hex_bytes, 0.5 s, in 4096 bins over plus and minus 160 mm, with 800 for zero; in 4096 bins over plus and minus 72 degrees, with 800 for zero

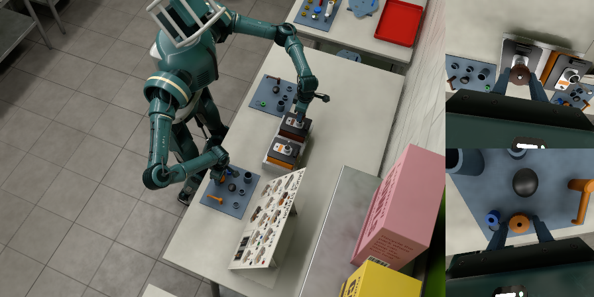R -39 1651 833, 0 100 0, -40 0 -92, 52. L 316 1477 1050, 0 100 0, -40 0 -91, 39. Base. Camera 1679, -1 86 51, 100 2 0

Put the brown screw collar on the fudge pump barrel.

80280182A8008008008608007FE89A800800800BC4800800800
